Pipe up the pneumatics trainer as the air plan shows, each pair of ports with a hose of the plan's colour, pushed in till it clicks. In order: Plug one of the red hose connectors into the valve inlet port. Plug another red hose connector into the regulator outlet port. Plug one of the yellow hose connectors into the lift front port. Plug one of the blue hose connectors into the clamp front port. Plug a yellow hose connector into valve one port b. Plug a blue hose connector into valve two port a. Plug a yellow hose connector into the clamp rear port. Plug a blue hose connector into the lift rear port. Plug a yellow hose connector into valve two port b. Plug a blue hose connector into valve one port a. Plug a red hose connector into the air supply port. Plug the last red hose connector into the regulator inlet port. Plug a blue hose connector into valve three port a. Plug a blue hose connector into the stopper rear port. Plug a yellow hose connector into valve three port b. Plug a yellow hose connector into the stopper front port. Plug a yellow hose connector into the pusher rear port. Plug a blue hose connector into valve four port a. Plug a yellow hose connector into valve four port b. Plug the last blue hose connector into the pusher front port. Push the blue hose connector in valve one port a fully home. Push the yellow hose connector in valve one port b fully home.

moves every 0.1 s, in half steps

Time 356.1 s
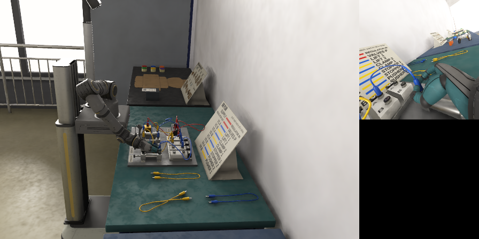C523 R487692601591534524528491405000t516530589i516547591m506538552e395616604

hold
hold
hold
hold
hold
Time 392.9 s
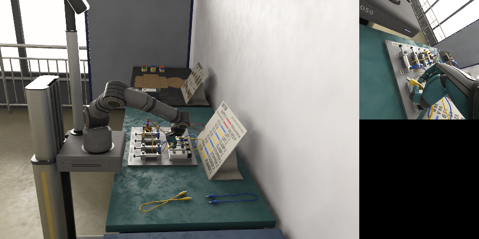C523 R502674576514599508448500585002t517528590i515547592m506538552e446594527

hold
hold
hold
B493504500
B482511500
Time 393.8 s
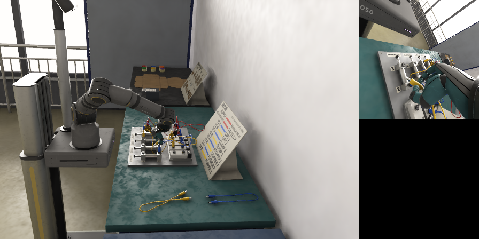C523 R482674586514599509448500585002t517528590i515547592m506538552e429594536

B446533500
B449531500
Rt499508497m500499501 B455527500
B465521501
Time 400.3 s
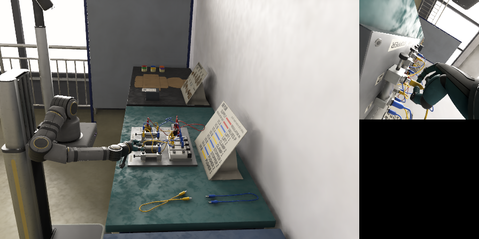C523 R466688599587528540463485592001t515528590i518546592m506537553e364659529

hold
Rt503510495
Rt503512494i500489493
Rt504514493i501488492
Rt504516491i501486491
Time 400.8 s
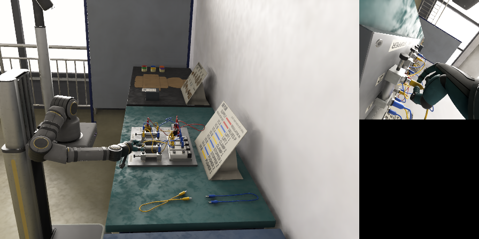C523 R466688599587528540463485592001t515528590i516546591m506537553e364659529

Rt504518490i502486490
R501500502t504519488i503485489
Ri503485489
Rt504520488i503484489
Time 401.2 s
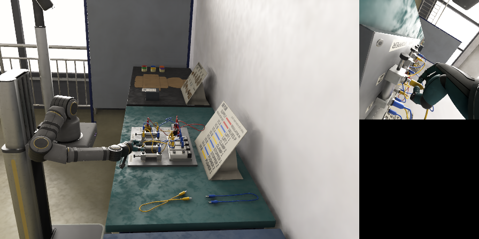C523 R466688599587528540463486592001t515528590i516546591m506537553e364659529

R501504502t504520487
R501508502
R501512502
R501516502
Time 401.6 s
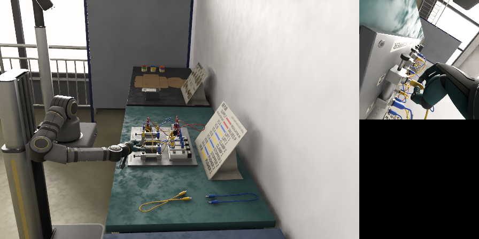C523 R466689599587528540463486592000t514529590i516546591m506537553e365660530

R501518502
R500518500
hold
hold
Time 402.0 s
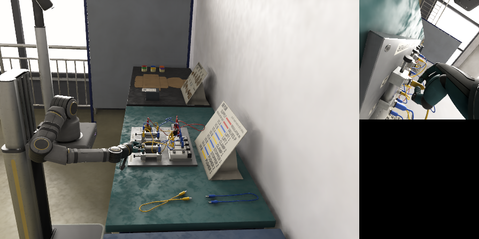C523 R466690599587528540463485592000t513529590i516546591m506537553e365661530

hold
hold
hold
hold
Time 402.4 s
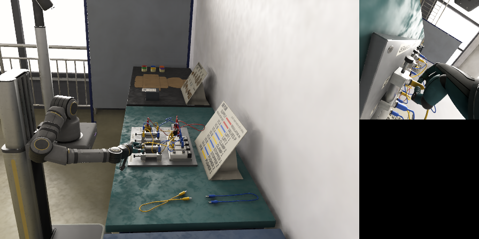C523 R466691599587528540463485592000t513529590i516546591m506537553e365661530

hold
R502502499
R502500499
R502496499
R500494500
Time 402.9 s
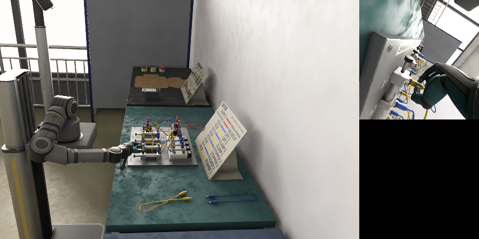C523 R466691599587528540463485592000t514529590i516546591m506537553e365661530

R500494500
hold
hold
hold
R500500500
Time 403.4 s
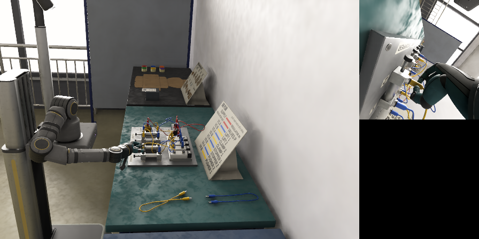C523 R466690599587528540463486592000t516529590i516546591m506537553e365661530

hold
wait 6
Rt503515491i502488492
R500498500t501505498i501496498
Rt500499500i500501500
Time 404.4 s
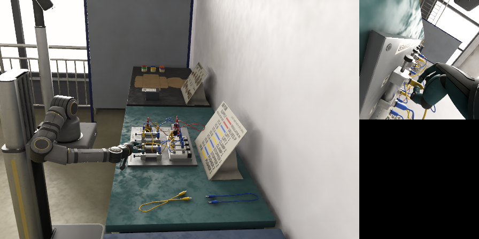C523 R466690599587528540463485592002t515528590i516547592m506537553e365661530

R501498502t500498500
R501498502t500498500i499501500
Rt500498499i499502499
Rt500495500i499507499m500500502
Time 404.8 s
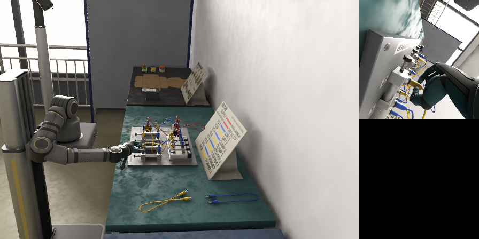C523 R466690599587528540463485592006t515525590i515549591m506537553e365661530

Rt499492500i499510499m500500505
Rt499495500i499507500m500498506
Rt499499500m500499506
Rt500502500m500500505
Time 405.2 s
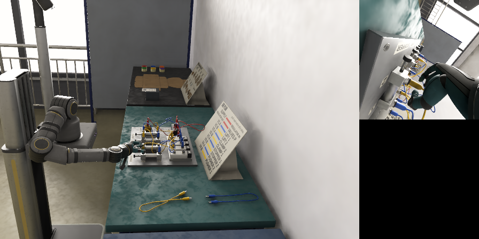C523 R466690599587528540463485592014t514520590i514557591m506536560e365661530

hold
hold
hold
R483480492
R467458484500502500500
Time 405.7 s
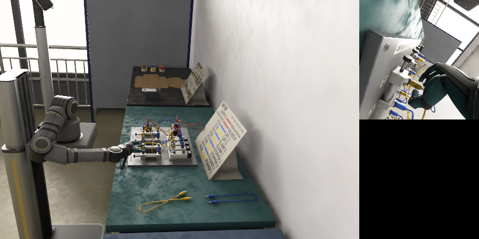C523 R466690599587528540463485592013t514521590i514557591m506537562e364660530

R456432478497506503500
R456418479497512508500
R471428484494522516500
R486448488492532521500e470418491
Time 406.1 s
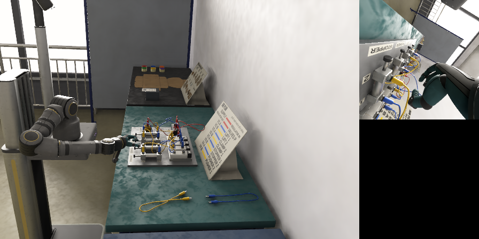C523 R459679595588532535468486594013t514521590i514557591m506537562e355651528

R499468487491538525500
R506476484492542527500
R511478476495544528500
R515478470495544528500
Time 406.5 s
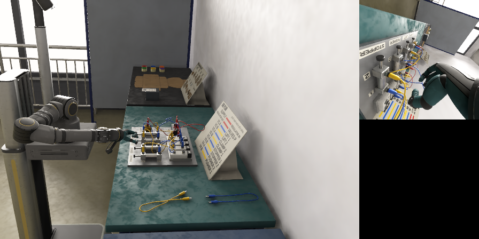C523 R459675592588546514491487599013t515521590i514557591m506537562e354635526

R517480464497544529500
R520480459497544529500
R522480454500544530500
R526480448502544530500
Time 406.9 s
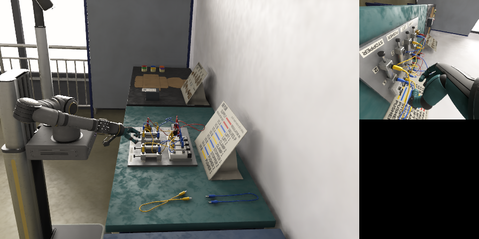C523 R462672586580560494516489598013t515521590i514557591m506537562e358614529

R526480443504544529500
R529480440505544528500
R529480435508544529500
R530480433508544529500
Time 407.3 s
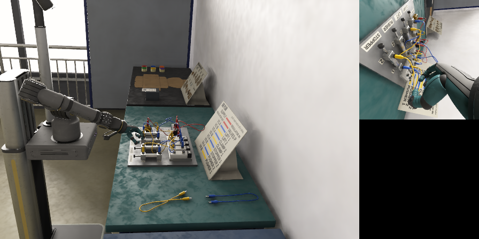C523 R465670576566572478540491591013t515521590i514557591m506537562e362597537

R532480428510544528500
R532482428512544528500
R533482425514544527500
R533482425515544526500
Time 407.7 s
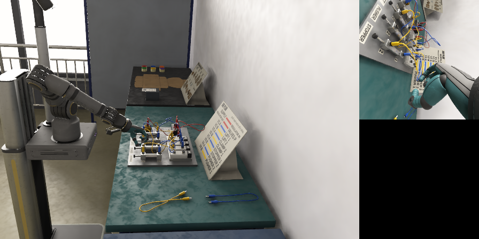C523 R469667565548582470561494579013t515521590i514557591m506537562e368586546

R532482423517544525500
R532482421519544524500
R532484421520544522500
R532484423522542521500
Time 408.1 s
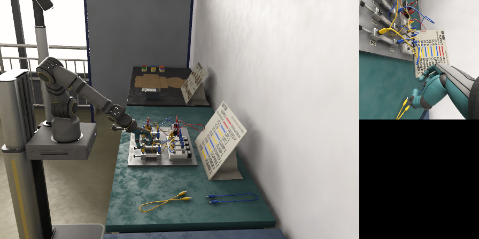C523 R473665553529591469578496563013t515521590i514557591m506537562e375580554

R531484424523542518500
R530484427525544518500
R529486429526544515500
R527488432526544515500
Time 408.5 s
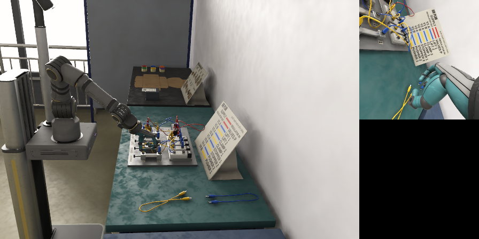C523 R477663542514596477590497543013t515521590i514557591m506537562e383580557

R525490435528544514500
R524492438527544512500
R520492444528544510500
R517492449529544507500
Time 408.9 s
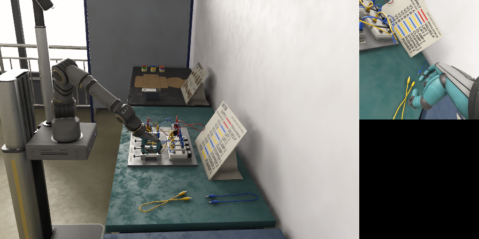C523 R481662532503599490598499520013t515521590i514557591m506537562e389582556

R516494456530542505500
R512494462529542503500
R509498470529540501500
R508498477526538500500
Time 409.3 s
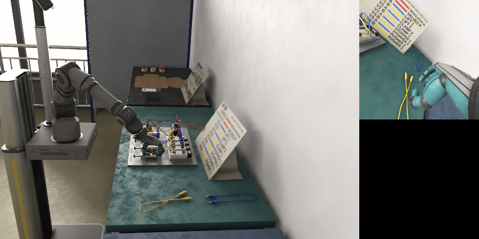C523 R483661527500600506600500498013t515521590i514557591m506537562e392584555

R505500485523532499500
R502498490519526498500
hold
hold
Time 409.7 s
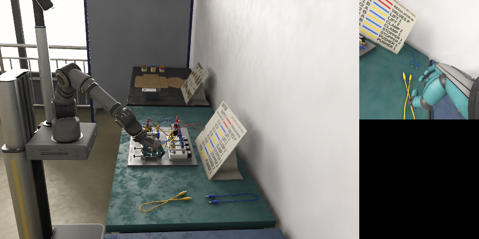C523 R483661525502599517598500483013t515521590i514557591m506537562e393585554

hold
hold
B501501500
B507507500
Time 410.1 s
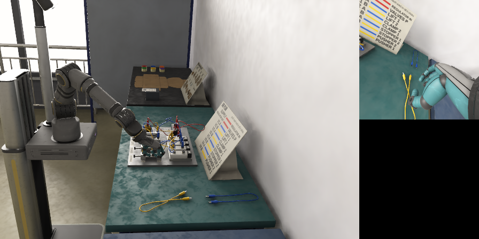C523 R483661525503598517598500482013t515521590i514557591m506537562e393585554

R503500501 B517518500
B527529501
B532535501
B532535501
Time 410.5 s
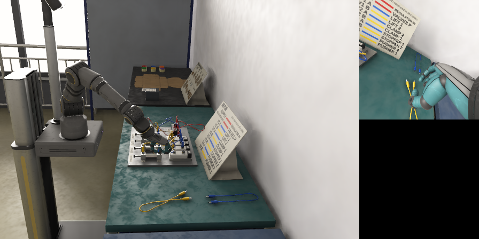C523 R490661534503598518598500482013t515521590i514557591m506537562e401585565

B526528500
B515515500
hold
hold
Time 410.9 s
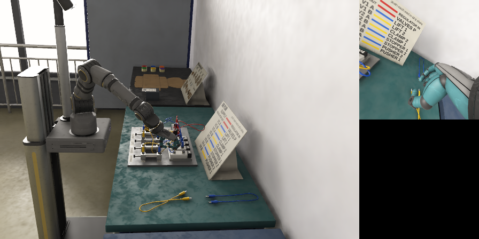C523 R499661544503598517598501482013t515521590i514557591m506537562e408585573

hold
hold
hold
hold
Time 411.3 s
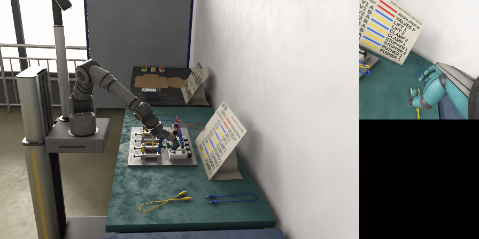C523 R498661544503598517598500482013t515521590i514557591m506537562e408585573

R501502497506508498500
R501508493510516498500
R504520483517526495500
R508532473521532493500
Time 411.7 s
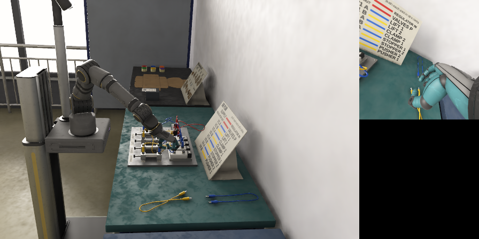C523 R498662543505598521597500476013t515521590i514557591m506537562e408586572

R511548460525538492500
R516564450525540492500
R516576441524540490500
R518586436523540488500
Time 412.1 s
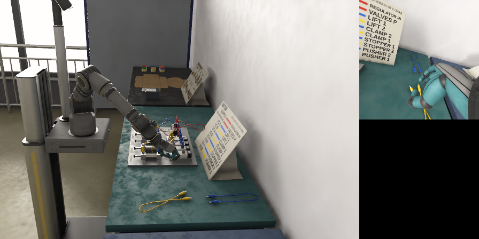C523 R501670537514594532590501457013t515521590i514557591m506537562e410591567

R517592434522540486500
R518596436522540484500
R516596441521540482500
R515594448518540481500
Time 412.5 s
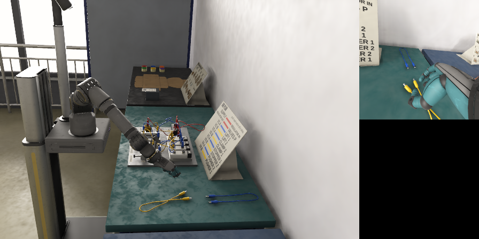C523 R504684527529588539579501439013t515521590i514557591m506537562e411603558

R512584456516538482500
R509572466514534483500
R506558478512528486500
R503548488509522490500
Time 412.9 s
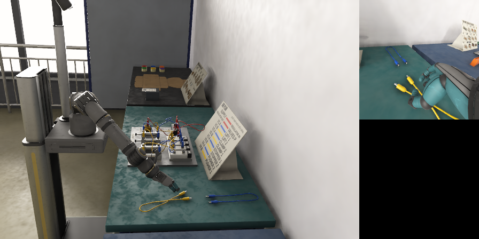C523 R506696521543581539567500426013t515521590i514557591m506537562e409616551

R501530493506514493500
R501516497
hold
hold
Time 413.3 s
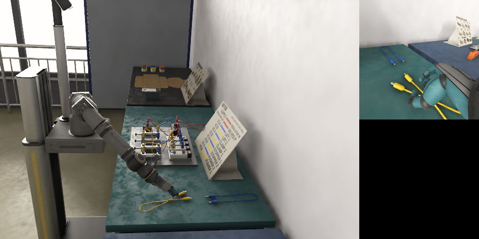C523 R506700520548579538562500422013t515521590i514557591m506537562e408620549

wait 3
R501500502
hold
hold
R518508516495500504500
R534516529492498508500
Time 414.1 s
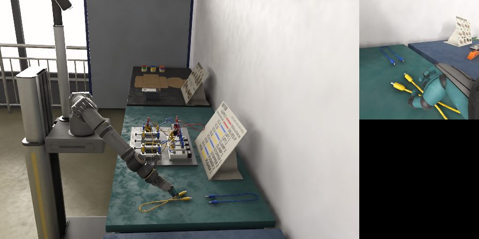C523 R507700520548579538562500422013t515521590i514557591m506537562e408620549

R548524541489498511500
R550526542489498511500
R544526536491498510500
R533526527492500508500
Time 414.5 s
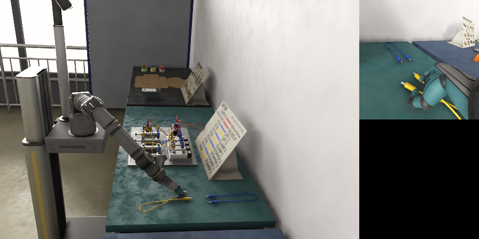C523 R514704526543583535563500422013t515521590i514557591m506537562e417620554

R520528517
R513530510
R505524507
hold
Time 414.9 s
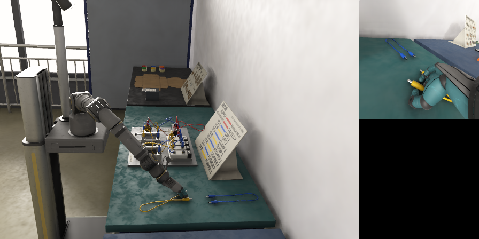C523 R516708528541585533563499422013t515521590i514557591m506537562e421623555

hold
Rm499500501
Rt499500501i500500501
hold
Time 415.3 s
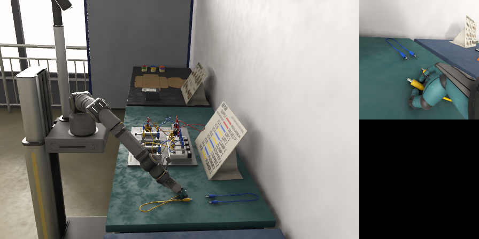C523 R516709528541585533563499422013t515522590i514557591m505537562e421623555

hold
hold
hold
hold
